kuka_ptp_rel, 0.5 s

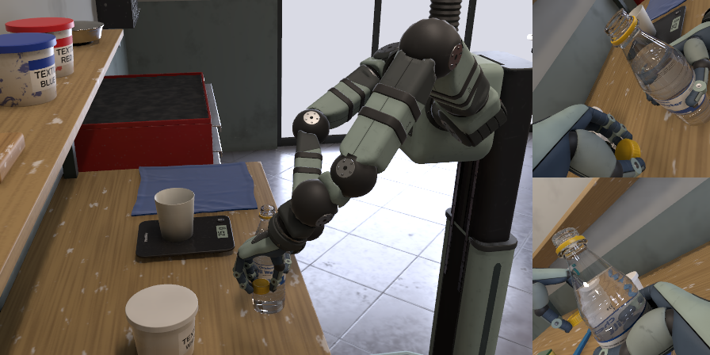R joints 68 -18 52 58 -37 34 -7, 486 317 98, 9 99 -6, 100 -8 5, 42, tips 11 9 104, 14 64 104, 1 63 106, -12 65 102. L joints 139 34 -23 93 -29 -21 -58, 509 398 121, -1 0 -100, -84 54 1, 23, tips 14 -20 104, 18 -54 105, 3 -57 106, -10 -50 102. Torso joints 790. Camera 617 1216 676, -13 -91 -40, -99 14 -1

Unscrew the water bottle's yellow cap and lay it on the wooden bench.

R: PTP_REL {A1 -0.05, A2 -0.11, A3 0.02, A4 -0.19, A5 0.08, A6 -0.04, A7 0.05}
R: GRIP(26.8)
L: PTP_REL {A1 -16.81, A2 3.97, A3 6.83, A4 -7.80, A5 -3.35, A6 3.98, A7 -5.11}
L: GRIP(8.2)
